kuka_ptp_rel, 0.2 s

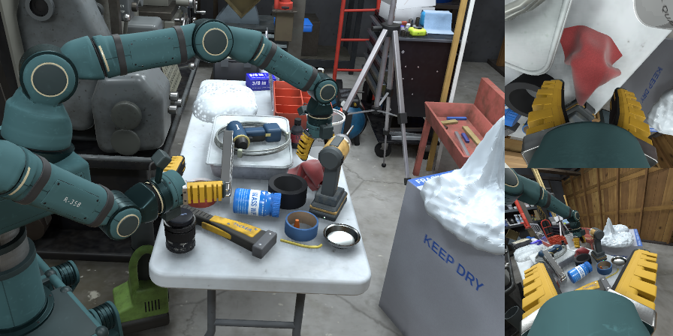R joints -9 73 26 105 -72 -47 -4, 429 303 253, 0 100 4, 100 0 0, 87. L joints 68 59 5 45 -11 58 -89, 338 791 87, 5 -1 -100, 44 90 1, 62. Torso joints 105. Camera 1095 -239 772, -60 62 -51, 70 72 4

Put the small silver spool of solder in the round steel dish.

L: PTP_REL {A1 -0.36, A2 2.07, A3 -1.30, A4 -2.34, A5 -0.95, A6 -0.03, A7 1.30}
L: GRIP(61.2)
